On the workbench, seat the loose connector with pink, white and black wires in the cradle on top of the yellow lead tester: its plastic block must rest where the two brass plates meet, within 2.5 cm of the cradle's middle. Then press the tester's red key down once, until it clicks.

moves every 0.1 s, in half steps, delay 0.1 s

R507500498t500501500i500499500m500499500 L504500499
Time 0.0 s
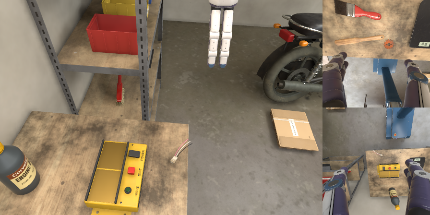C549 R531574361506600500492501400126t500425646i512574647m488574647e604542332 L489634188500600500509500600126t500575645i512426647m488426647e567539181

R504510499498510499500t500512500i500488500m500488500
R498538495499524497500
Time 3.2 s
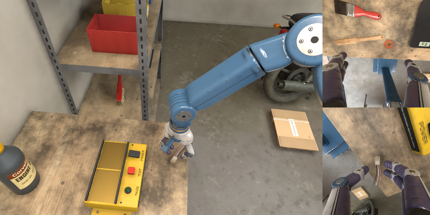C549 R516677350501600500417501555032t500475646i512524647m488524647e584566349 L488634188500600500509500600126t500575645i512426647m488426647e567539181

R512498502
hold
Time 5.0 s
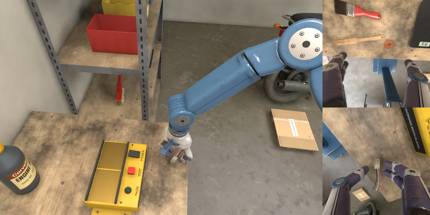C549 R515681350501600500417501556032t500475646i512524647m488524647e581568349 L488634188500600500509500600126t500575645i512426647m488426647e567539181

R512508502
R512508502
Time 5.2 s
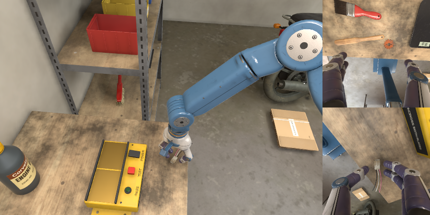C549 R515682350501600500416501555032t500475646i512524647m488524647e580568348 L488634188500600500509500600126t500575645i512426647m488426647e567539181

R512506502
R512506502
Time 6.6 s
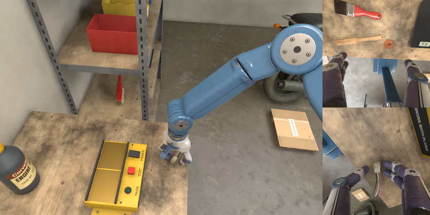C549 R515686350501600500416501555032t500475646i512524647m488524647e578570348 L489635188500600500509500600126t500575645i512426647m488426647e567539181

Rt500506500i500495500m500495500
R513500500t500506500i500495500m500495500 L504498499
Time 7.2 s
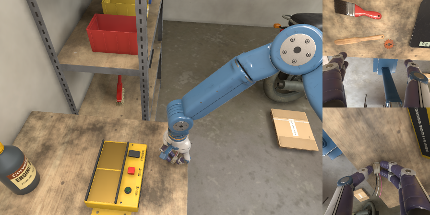C549 R515686349501600500416501555014t500485646i512516647m488516647e577570348 L489635188500600500509500600126t500575645i512426647m488426647e567539181

Rt500503498i500498499m500498499
Rt500506497i500496498m500497498
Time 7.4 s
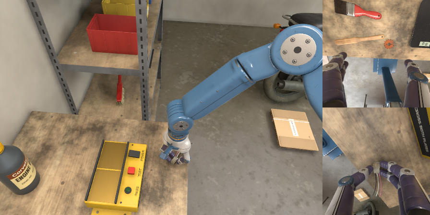C549 R515685349501600500416501555013t500485647i512516647m488515647e578570348 L489635187500600500509500600126t500575645i512426647m488426647e567539181

Rt500510495i500494497m500495497
hold
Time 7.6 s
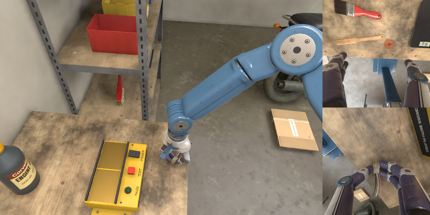C549 R515686349501600500416501555012t500486646i512515646m488514646e577570348 L489635188500600500509500600126t500575645i512426647m488426647e567539181

Ri500494498
hold
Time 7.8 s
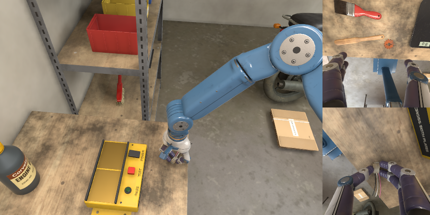C549 R515686349501600500416501554011t500486645i512515646m488514646e577570348 L489635188500600500509500600126t500575645i512426647m488426647e567539181

hold
R512496502
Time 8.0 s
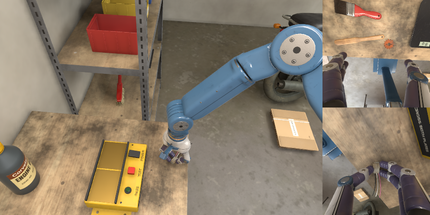C549 R515686349501600500416501555011t500486645i512515646m488514646e577570348 L489635188500600500509500600126t500575645i512426647m488426647e567539181

R512490502
R511478504t500507498m500496499
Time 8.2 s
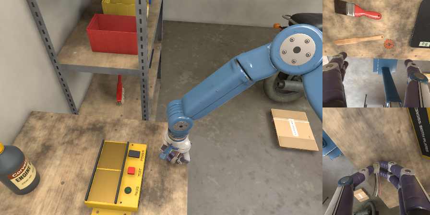C549 R515686349501600500416501555011t500487645i512516646m488514646e578570348 L489635188500600500509500600126t500575645i512426647m488426647e567539181

R511464504t500506498i500495498m500497499
R512446502
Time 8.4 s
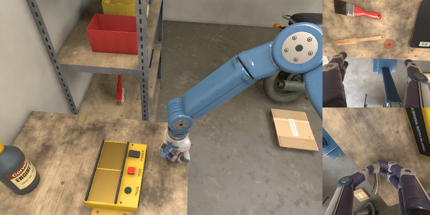C549 R515683350501600500416501555011t500486645i512516646m488514646e579569348 L488635188500600500509500600126t500575645i512426647m488426647e567539181

R512428502500498500500
R504410499500490500500
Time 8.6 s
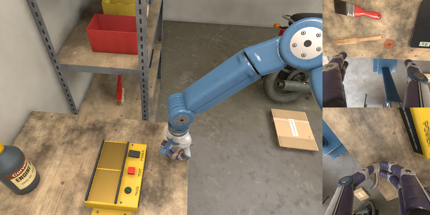C549 R515677350501600500416501554011t500486645i512516646m488514646e581567348 L489635188500600500509500600126t500575645i512426647m488426647e567539181

R491406497501482498500i500494498
R459418489501478498500t500507497i500493498m500496499
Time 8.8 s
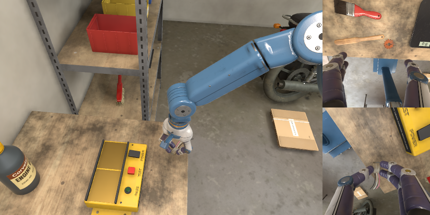C549 R514668349500600500413500550011t500486645i512516646m488514646e586564348 L489635188500600500509500600126t500575645i512426647m488426647e567539181

R429440478500476500500t500508497i500492498m500495499
R410470472500476500500
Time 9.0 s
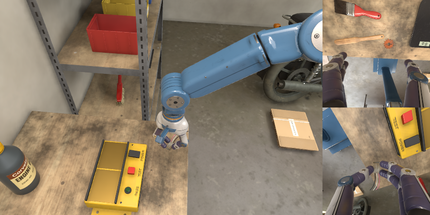C549 R508659348501600500409500542011t500487645i512516646m488514646e583559343 L489634188500600500509500600126t500575645i512426647m488426647e567539181

R402490471500474500500m500495498
R402500471500474500500
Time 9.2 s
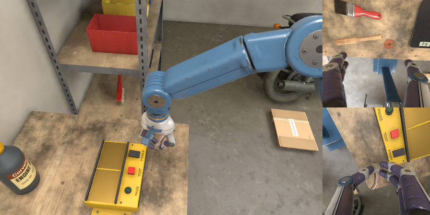C549 R497657344501600501406501534011t500487645i512516647m488514646e574557334 L489635188500600500509500600126t500575645i512426647m488426647e567539181

R402500471499476502500
R413500470499478504500
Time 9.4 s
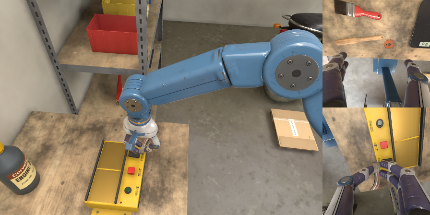C549 R486657341502600501403502525011t500487645i512516647m488514646e564560325 L488635188500600500509500600126t500575645i512426647m488426647e567539181

R422506469499478502500
R441522470499480497500
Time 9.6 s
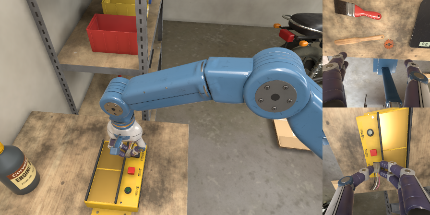C549 R476657338501600501401501516011t500487645i512516647m488514646e556566319 L489635188500600500509500600126t500575645i512426647m488426647e567539181

R462538471496482494500
R482544481498486495500
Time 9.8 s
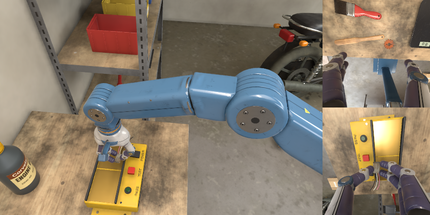C549 R469659335503600500400503509011t500487645i512516647m488514646e549574315 L489635188500600500509500600126t500575645i512426647m488426647e567539181

R505544487499490497500
R521536489497494497500t500507498i500493497m500497499
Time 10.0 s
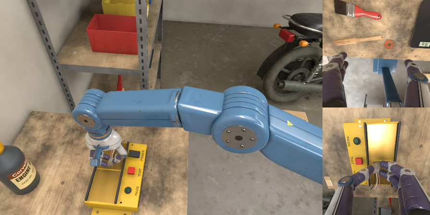C549 R464662334503600500400503504011t500487645i512516647m488514646e544583313 L488635188500600500509500600126t500575645i512426647m488426647e567539181

Rt500505498i500494497m500498499
hold
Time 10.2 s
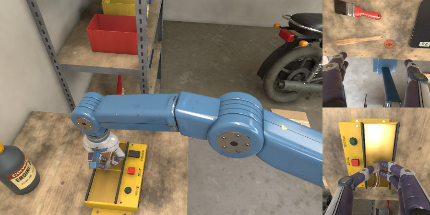C549 R463664333502600499400502502011t500486645i512516647m488514646e543587313 L489635188500600500509500600126t500575645i512426647m488426647e567539181

R537516492i500494498
R537518492500500494500
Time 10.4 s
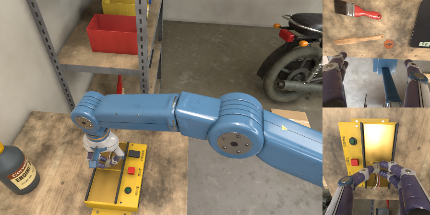C549 R462663333502600499400502502011t500486645i512516646m488514646e543587313 L489635188500600500509500600126t500575645i512426647m488426647e567539181

hold
hold
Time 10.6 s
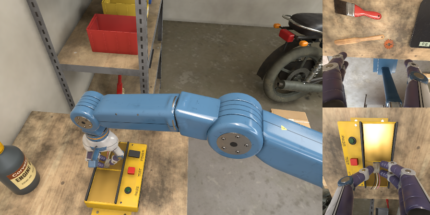C549 R462663334502600500400502502011t500486645i512516646m488514646e543587313 L489635188500600500509500600126t500575645i512426647m488426647e567539181

hold
R543522488
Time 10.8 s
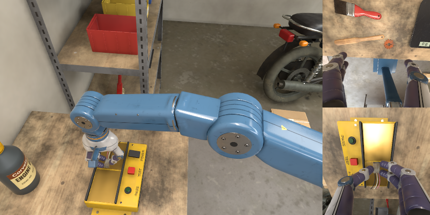C549 R462663334501600500400501502011t500486645i512516646m488514646e543587313 L489635188500600500509500600126t500575645i512426647m488426647e567539181

R543532488
R546550489
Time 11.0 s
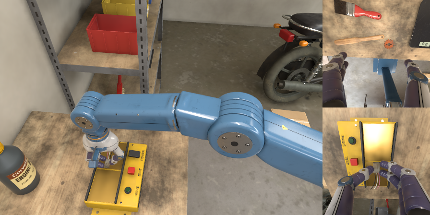C549 R462663334501600500400501502011t500486645i512516646m488514646e543587313 L489635188500600500509500600126t500575645i512426647m488426647e567539181

R546562489
R544560490
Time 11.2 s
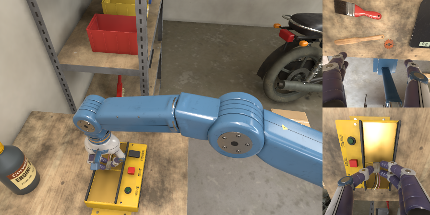C549 R463667334501600500400501502011t500486645i512516646m488514646e543587313 L489635188500600500509500600126t500575645i512426647m488426647e567539181

R542554490
R539544491
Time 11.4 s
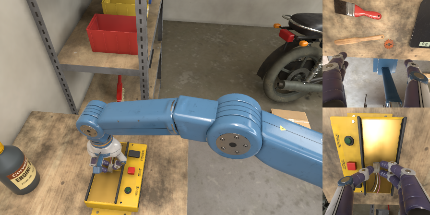C549 R464672334502600500400502502011t500486645i512516646m488514646e543588313 L489635188500600500509500600126t500575645i512426647m488426647e567539181

R538534490
hold
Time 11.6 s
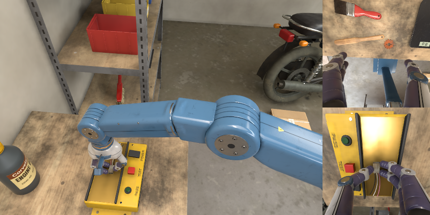C549 R463674334501600500400501502011t500486645i512516646m488514646e542589313 L489635188500600500509500600126t500575645i512426647m488426647e567539181

hold
R540520489
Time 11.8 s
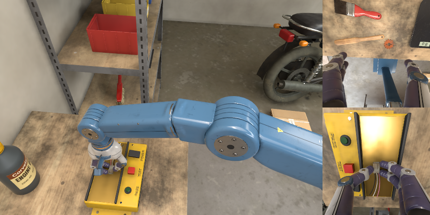C549 R463674334501600500400501502011t500486645i512516646m488514646e542590313 L489635188500600500509500600126t500575645i512426647m488426647e567539181

hold
hold
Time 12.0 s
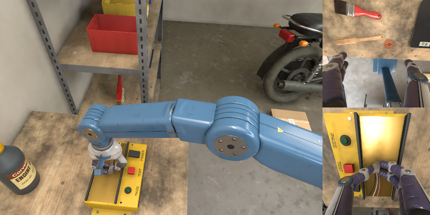C549 R463674334501600500400501502011t500486645i512516646m488514646e542590313 L489635188500600500509500600126t500575645i512426647m488426647e567539181

hold
hold
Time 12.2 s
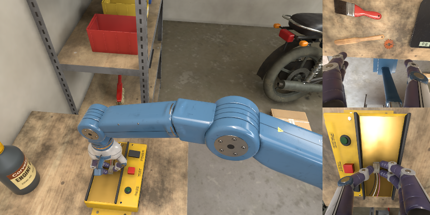C549 R463674334501600500400501502011t500486645i512516646m488514646e542590313 L489635188500600500509500600126t500575645i512426647m488426647e567539181

R543520488
hold
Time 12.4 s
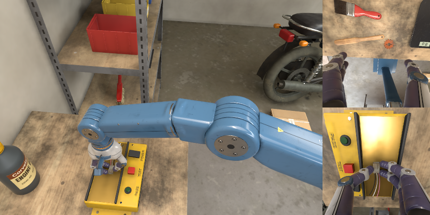C549 R463674334501600500400501502011t500486645i512516646m488514646e542590313 L489635188500600500509500600126t500575645i512426647m488426647e567539181

hold
R540522489
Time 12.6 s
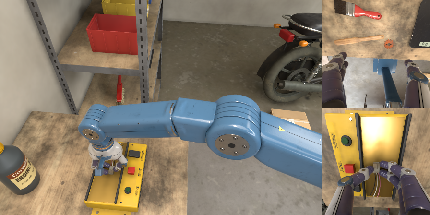C549 R464674334501600500400501502011t500486645i512516646m488514646e542589313 L489635188500600500509500600126t500575645i512426647m488426647e567539181

hold
Rt500504499i500495499m500498500
Rt500501500i500498500m500499500
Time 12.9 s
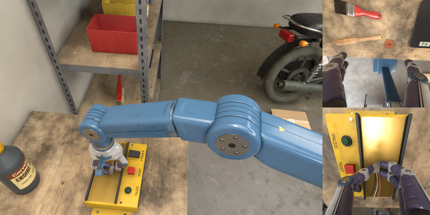C549 R464674334501600500400501502011t500486645i512516646m488514646e542589313 L489635188500600500509500600126t500575645i512426647m488426647e567539181

Rt500499500i500501500m500501500
Rt500497500i500503500m500503500
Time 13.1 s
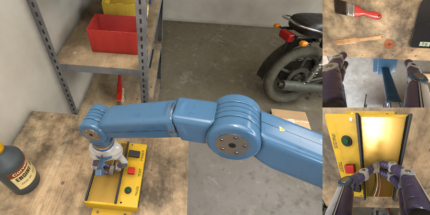C549 R464674334501600500400501502012t500486645i512516646m488515646e542589313 L489635188500600500509500600126t500575645i512426647m488426647e567539181

Rt500495500i500505500m500505500
Rt500490500i500509500m500508500
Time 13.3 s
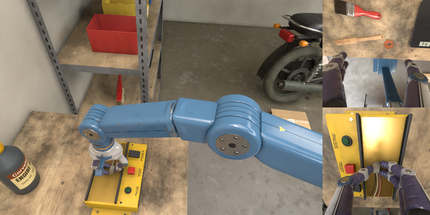C549 R464674333501600500400501502014t500485645i512517646m488516646e542589313 L489635188500600500509500600126t500575645i512426647m488426647e567539181

Rt500489500i500510500m500508500
Rt500490500i500509500m500507500
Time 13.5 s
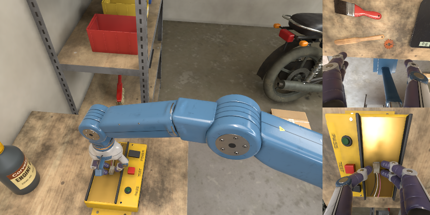C549 R464674333501600500400501502021t500481645i512520646m488519646e542589313 L489635188500600500509500600126t500575645i512426647m488426647e567539181

Ri500507500m500506500
Rt500491501i500505501m500505501
